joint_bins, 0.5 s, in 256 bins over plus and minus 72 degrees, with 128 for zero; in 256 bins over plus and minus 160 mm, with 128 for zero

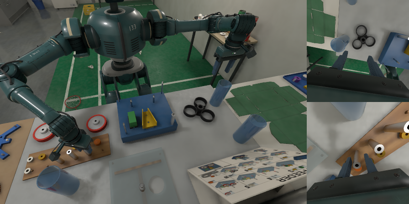R joints 85 52 -102 91 -93 75 -110, 492 -287 67, 0 0 -100, -50 -87 0, 38. L joints 103 73 -82 98 97 -109 22, 417 412 292, 0 0 -100, -7 -100 0, 60. Torso joints 359. Base. Camera 826 -76 693, -62 22 -76, 32 95 1

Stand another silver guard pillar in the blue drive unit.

128 127 128 127 128 128 128 87 128 128 128 128 128 128 128 138 128 128 128 128
